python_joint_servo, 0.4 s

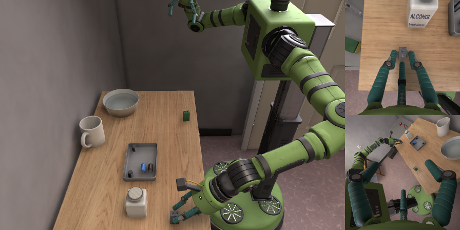R joints 60 33 -15 123 -77 88 4, 393 -48 376, 12 88 -45, 98 -19 -11, 102. L joints 110 104 -128 89 -79 33 6, 426 598 39, 65 -1 -76, 38 -87 32, 31. Torso joints 830. Camera 447 985 715, 0 -77 -63, -100 1 0
right.servo_j([1.052, 0.580, -0.259, 2.141, -1.348, 1.531, 0.072])
right.gripper.move(0.102)
left.servo_j([1.925, 1.818, -2.235, 1.547, -1.370, 0.577, 0.105])
left.gripper.move(0.031)
torso.move(0.830)

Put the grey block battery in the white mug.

left.servo_j([1.913, 1.824, -2.176, 1.569, -1.412, 0.629, 0.151])
left.gripper.move(0.011)
